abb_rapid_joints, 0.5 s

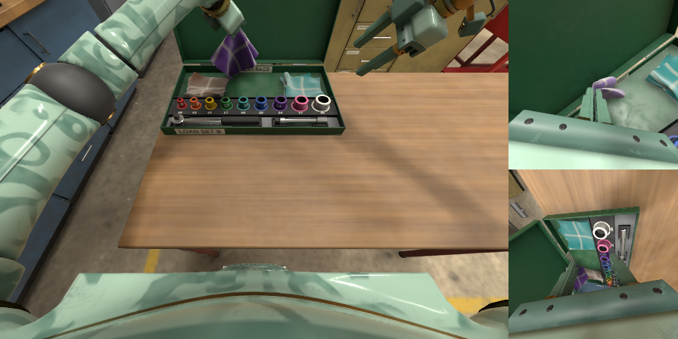R joints 111 57 -79 98 127 -88 -27, 593 -241 181, 34 41 -84, -93 0 -38, 60. L joints 95 11 -59 64 66 -81 -165, 775 56 167, 73 -20 -65, -60 -65 -47, 3. Torso joints 217. Base. Head 0 60. Camera 187 0 382, 50 0 -87, 0 -100 0
T_ROB_R: MoveAbsJ [110.7,57.2,-78.9,97.8,126.7,-88.1,-27.1], vmax, fine, tool0;
T_ROB_R: g_MoveTo 59.8;
T_ROB_L: MoveAbsJ [94.6,10.9,-59.1,63.8,66.1,-80.6,-164.5], vmax, fine, tool0;
T_ROB_L: g_MoveTo 3.2;
Set_torso [216.9];
Set_base [0.0,0.0,0.0];
Set_head [-0.1,60.2];

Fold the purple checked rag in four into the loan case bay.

T_ROB_L: MoveAbsJ [92.7,10.4,-60.1,69.4,65.9,-84.1,-157.8], vmax, fine, tool0;
T_ROB_L: g_MoveTo 0.0;
